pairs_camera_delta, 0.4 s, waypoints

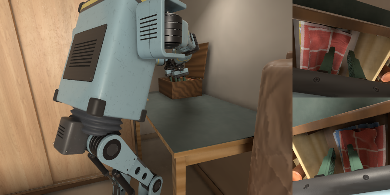R 278 -89 1169, 24 95 18, -95 27 -17, 28. L 239 -124 1324, 22 93 28, 95 -28 16, 29. Base. Camera 1073, -6 -97 -24

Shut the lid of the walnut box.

R: position x=-5 y=-27 z=-8 rotation rx=-0.2 ry=-0.2 rz=+0.7 | L: position x=-4 y=-29 z=-7 rotation rx=-0.2 ry=-0.3 rz=+0.8 | base forward=+0 left=+0 turn_left=+0.0
